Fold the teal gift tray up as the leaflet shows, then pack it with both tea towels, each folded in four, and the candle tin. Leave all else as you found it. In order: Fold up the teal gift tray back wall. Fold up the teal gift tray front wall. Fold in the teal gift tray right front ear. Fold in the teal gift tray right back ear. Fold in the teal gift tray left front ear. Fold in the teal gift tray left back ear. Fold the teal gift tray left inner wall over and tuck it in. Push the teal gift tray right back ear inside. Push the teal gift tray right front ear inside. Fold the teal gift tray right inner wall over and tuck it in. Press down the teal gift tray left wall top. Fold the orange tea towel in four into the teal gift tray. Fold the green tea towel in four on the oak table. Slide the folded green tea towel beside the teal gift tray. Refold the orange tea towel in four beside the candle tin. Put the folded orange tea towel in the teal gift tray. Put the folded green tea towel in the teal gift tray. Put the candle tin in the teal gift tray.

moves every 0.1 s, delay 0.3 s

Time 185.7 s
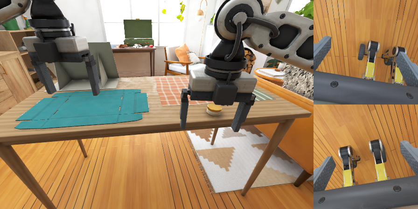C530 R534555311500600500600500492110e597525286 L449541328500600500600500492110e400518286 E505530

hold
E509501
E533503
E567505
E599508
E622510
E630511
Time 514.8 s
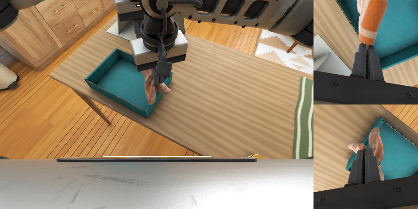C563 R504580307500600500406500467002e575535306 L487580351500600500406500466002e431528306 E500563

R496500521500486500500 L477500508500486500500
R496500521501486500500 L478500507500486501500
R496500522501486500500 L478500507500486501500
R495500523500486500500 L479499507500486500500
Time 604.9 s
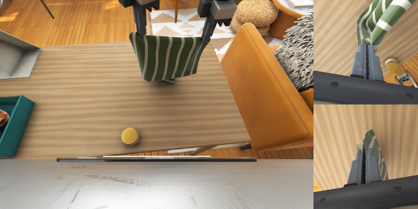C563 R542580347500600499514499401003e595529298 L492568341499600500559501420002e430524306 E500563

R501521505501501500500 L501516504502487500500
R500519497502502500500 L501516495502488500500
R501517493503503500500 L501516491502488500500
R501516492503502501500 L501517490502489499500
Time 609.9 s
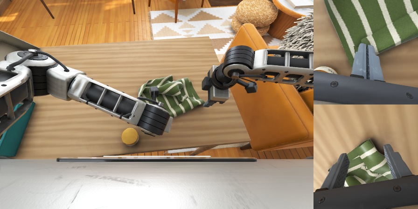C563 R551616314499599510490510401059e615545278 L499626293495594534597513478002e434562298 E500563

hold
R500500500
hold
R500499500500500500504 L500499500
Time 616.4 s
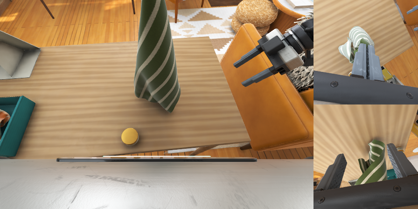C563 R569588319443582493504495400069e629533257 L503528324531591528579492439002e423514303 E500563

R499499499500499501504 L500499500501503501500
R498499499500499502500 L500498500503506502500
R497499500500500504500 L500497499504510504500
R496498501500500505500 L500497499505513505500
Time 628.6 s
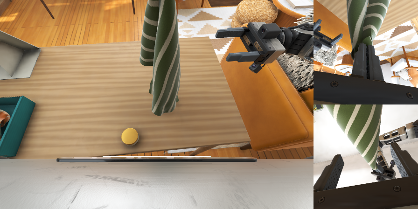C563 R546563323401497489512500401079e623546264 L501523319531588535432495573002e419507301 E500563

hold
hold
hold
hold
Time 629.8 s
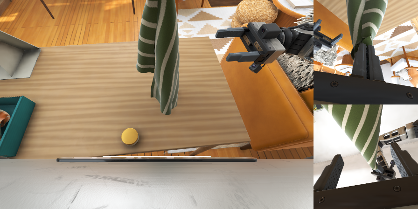C563 R546563323401497488512500401079e623546264 L501523319531588535432495573002e419507301 E500563

hold
hold
hold
hold
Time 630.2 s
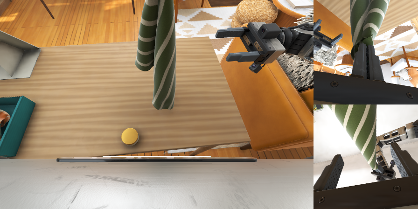C563 R546563323401497489512500401079e623546264 L501523319531588535432495573002e419507301 E500563

hold
hold
hold
hold
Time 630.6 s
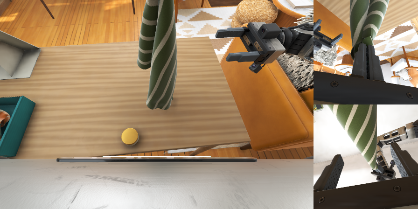C563 R546563323401497489512500401079e623546264 L501523319531588535432495573002e419507301 E500563

hold
hold
hold
hold
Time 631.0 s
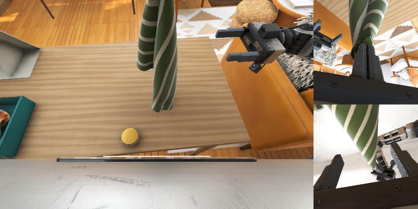C563 R546563323401497489512500401079e623546264 L501523319531588535432495573002e419507301 E500563

hold
hold
hold
hold
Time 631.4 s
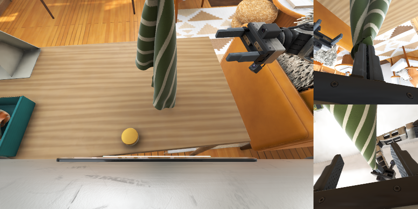C563 R546563323401497489512500401079e623546264 L501523319531588535432495573002e419507301 E500563

hold
hold
hold
hold
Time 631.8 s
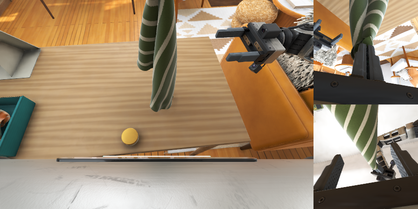C563 R546563323401497489512500401079e623546264 L501523319531588535432495573002e419507301 E500563

hold
hold
hold
hold
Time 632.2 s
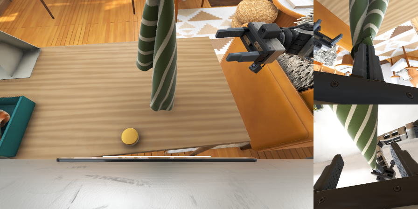C563 R546563323401497489512500401079e623546264 L501523319531588535432495573002e419507301 E500563

hold
hold
hold
hold
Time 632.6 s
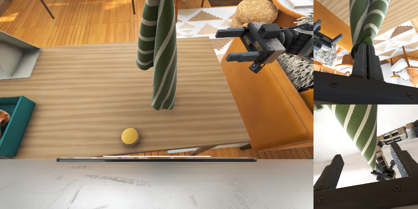C563 R546563323401497489512500401079e623546264 L501523319531588535432495573002e419507301 E500563

hold
hold
hold
hold
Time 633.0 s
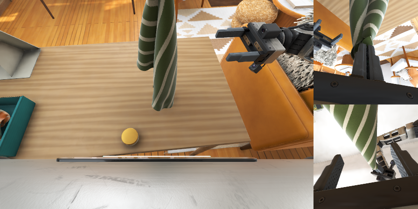C563 R546563323401497489512500401079e623546264 L501523319531588535432495573002e419507301 E500563

hold
hold
hold
hold
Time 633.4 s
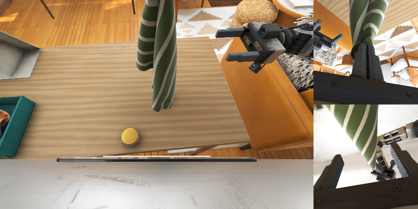C563 R546563323401497489512500401079e623546264 L501523319531588535432495573002e419507301 E500563

hold
hold
hold
hold
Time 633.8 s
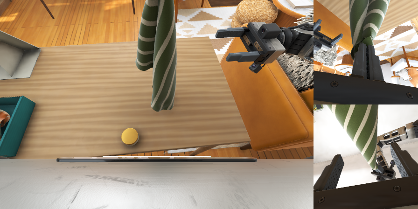C563 R546563323401497489512500401079e623546264 L501523319531588535432495573002e419507301 E500563

hold
hold
hold
hold
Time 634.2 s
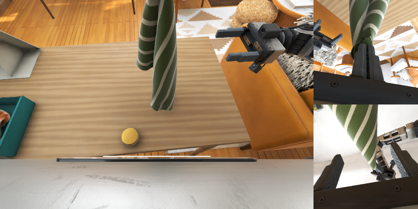C563 R546563323401497489512500401079e623546264 L501523319531588535432495573002e419507301 E500563

hold
hold
hold
hold
hold
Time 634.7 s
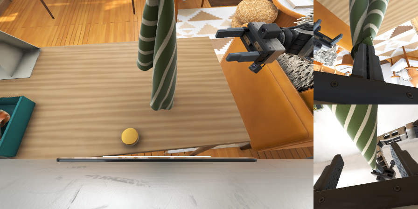C563 R546563323401497489512500401079e623546264 L501523319531588535432495573002e419507301 E500563

hold
hold
hold
hold
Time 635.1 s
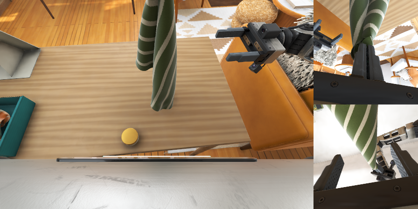C563 R546563323401497489512500401079e623546264 L501523319531588535432495573002e419507301 E500563

hold
R500502500 L500497500499496499500
R500503501500500500503 L500493500498492497500
R500505501 L500490500497489495500
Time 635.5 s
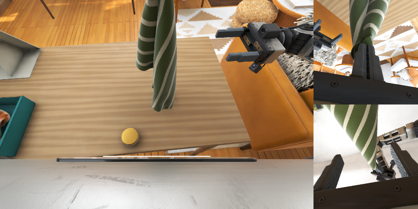C563 R546563323401497489512500401079e623546264 L501523319531588535432495573002e419507301 E500563

R500507502500500499494 L499487500495486494500
R500508502 L499486500494485494500
R499508502 L500486500495484494500
R499508502500500499500 L500488500495484494500
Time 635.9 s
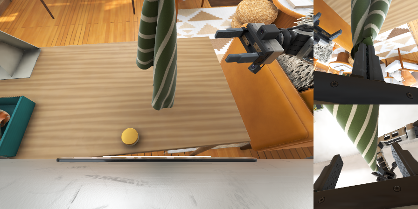C563 R546565324401497488512500401082e623547264 L501521319531588536424500566002e420506300 E500563

R500507502 L500490500494484493500e500492497
R500507503 L500494500494484493500e499493497
R500508503500500499496 L500498500495484493500
R500508502 L500500500495484494500
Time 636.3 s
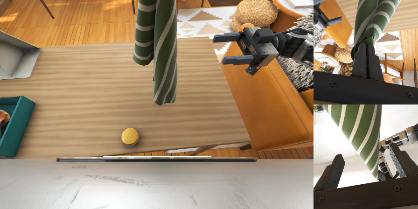C563 R546568325401498488512500401076e622548265 L501515319531588536412512546002e421502300 E500563

R499508502 L500500500494484494500
R499508502500500499500 L500499500494484494500
R500508502501500499497 L500499500495484493500
R500507502501500499507 L500500500495484493500
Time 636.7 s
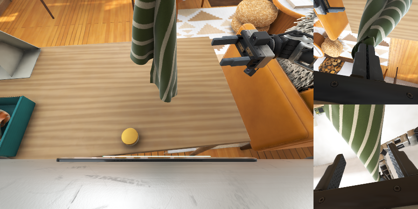C563 R546571326401500489511500401072e621550266 L501514319531588536406525522002e421500299 E500563

R500507502500500499500 L500500500494484494500
R500508502 L500500500494484494500
R500509502500500499497 L501500500495484494500
R499508502 L500500500495484493500
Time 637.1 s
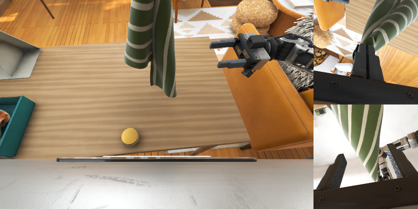C563 R545575327401501488512500401069e620551268 L501513319531588536406535496002e420500299 E500563

R499507502500500499496 L500500500494484493500
R500507502 L500500501494484494500
R500508503 L500500501495484494500
R500508503500500499500 L500500500495484494500e498496497
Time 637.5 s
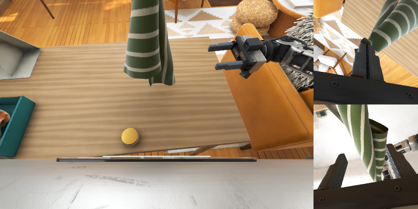C563 R545578328401502488512500401066e618552269 L501513319531588536414542471002e421500298 E500563

R500507502500500499497 L500500500494484493500
R500507502500500499507 L500499500494484493500
R500508502 L500499500495484494500
R499508502500500499500 L500500500495484494500
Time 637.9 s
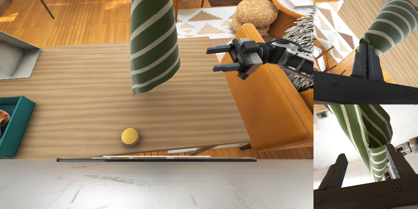C563 R545582329401503488512500401065e617554270 L501513319531588536428546448002e420499298 E500563

R500507502500500499497 L500500499494485494500
R500507502 L500500500494485493500
R500507502500500499500 L500500500495484493500
R499508503 L500501500495484494500
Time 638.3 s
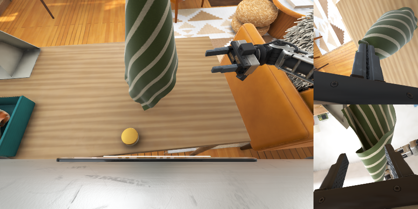C563 R545585329401504488512500401062e616555271 L501513319530588537448548429002e420498297 E500563

R499507503501500499497 L500500500494484494500
R500508502500500499507 L500500500494484494500
R500508502500500499500 L500500500495484494500
R500508502 L500500500495484493500
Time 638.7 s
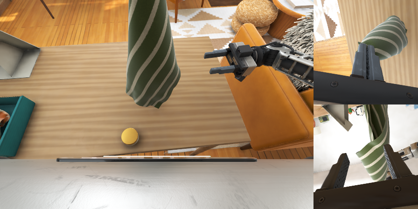C563 R545588331401505488512500401059e614556272 L501513319531588537472545415002e420497297 E500563

R500507502e497499504 L500500500494484493500e497496497
R499508502500500499500 L500500500494484493500
R499507502500500499496 L500499500495484494500
R500508502500500499500 L500500500495484494500
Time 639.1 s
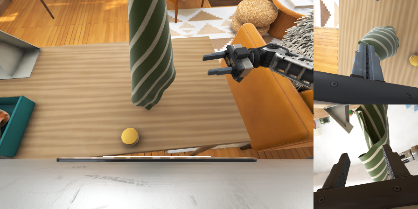C563 R545591332401507488512500401056e612558274 L501513319530588537497539408002e420497297 E500563

R500508502 L500502500494484494500
R499508502500500499500 L499506500494485493500
R500508502 L499510500495485493500
R500506502 L500511500496487495500
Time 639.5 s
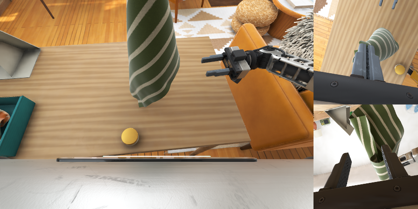C563 R545595332401508488512500401052e611558275 L501513319530588537524530408002e419495296 E500563

R500504502500500499503 L500510500497491497500
L500506500498496498500
R500500500500500500495
hold
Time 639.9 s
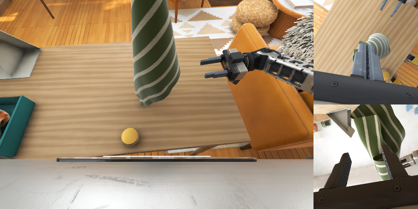C563 R545598333401509488512500401052e609560276 L501517319530588536546520413002e418497296 E500563

hold
hold
L500500500500499500500
hold
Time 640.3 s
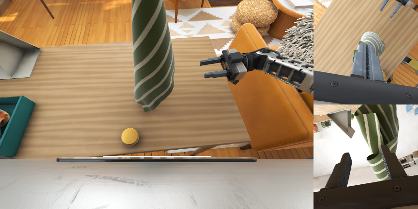C563 R545598333401509488512499401050e609560277 L501518319530588536549518415002e418498296 E500563

hold
hold
hold
hold
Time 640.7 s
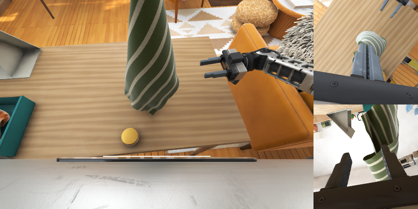C563 R545598333401509488512499401050e609560277 L501518319530588536550518415002e418498296 E500563

hold
hold
hold
hold
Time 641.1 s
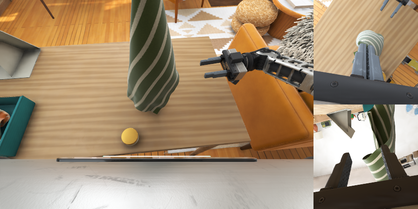C563 R545598333401509488512499401050e609560277 L501518319530588536550518415002e418498296 E500563

hold
hold
hold
hold
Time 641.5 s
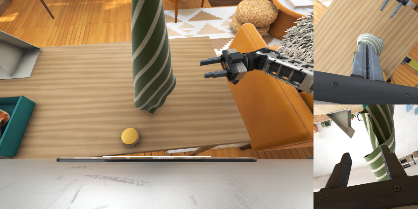C563 R545598333401509488512499401050e609560277 L501518319530588536550518415002e418498296 E500563

hold
hold
hold
hold
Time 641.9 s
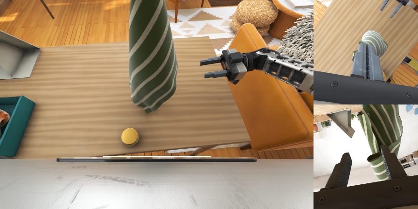C563 R545598333401509488512499401050e609560277 L501518319530588536550518415002e418498296 E500563

hold
hold
hold
hold
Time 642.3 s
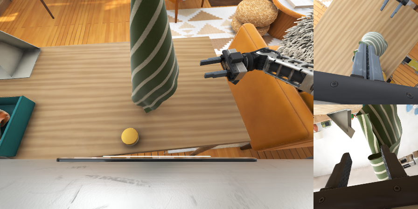C563 R545598333401509488512499401050e609560277 L501518319530588536550518415002e418498296 E500563

hold
hold
hold
hold
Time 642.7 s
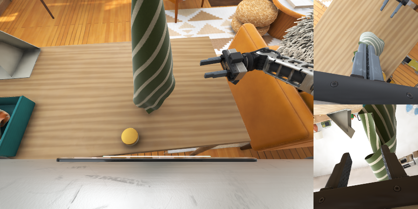C563 R545598333401509488512499401050e609560277 L501518319530588536550518415002e418498296 E500563

hold
hold
hold
hold
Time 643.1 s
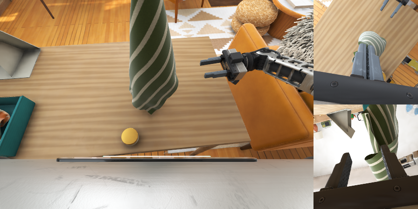C563 R545598333401509488512499401050e609560277 L501518319530588536550518415002e418498296 E500563

hold
hold
hold
hold
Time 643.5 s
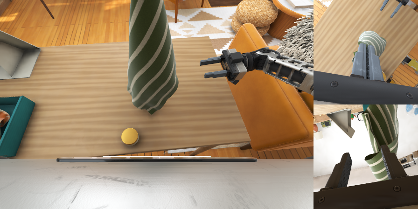C563 R545598333401509488512499401050e609560277 L501518319530588536550518415002e418498296 E500563

hold
hold
hold
hold
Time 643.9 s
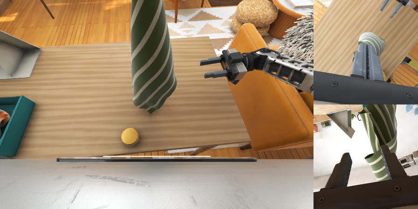C563 R545598333401509488512499401050e609560277 L501518319530588536550518415002e418498296 E500563

hold
hold
hold
hold
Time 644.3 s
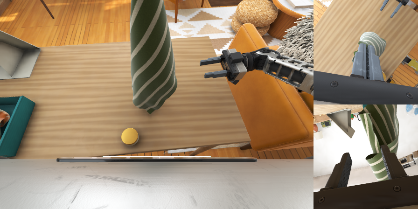C563 R545598333401509488512499401050e609560277 L501518319530588536550518415002e418498296 E500563

hold
hold
hold
hold
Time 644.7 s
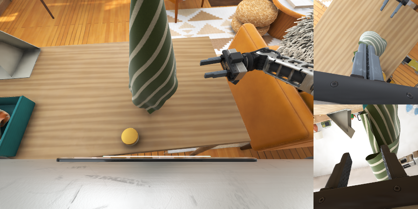C563 R545598333401509488512499401050e609560277 L501518319530588536550518415002e418498296 E500563

hold
hold
hold
hold
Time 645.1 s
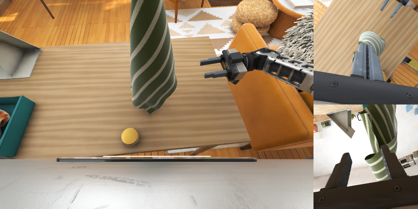C563 R545598333401509488512499401050e609560277 L501518319530588536550518415002e418498296 E500563

hold
hold
hold
hold
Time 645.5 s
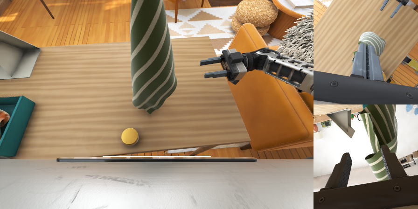C563 R545598333401509488512499401050e609560277 L501518319530588536550518415002e418498296 E500563

hold
hold
hold
hold
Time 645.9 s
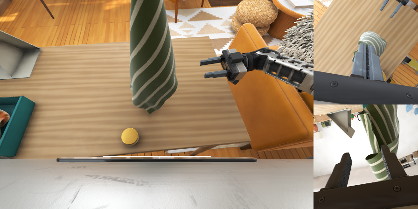C563 R545598333401509488512499401050e609560277 L501518319530588536550518415002e418498296 E500563

hold
hold
hold
hold
hold
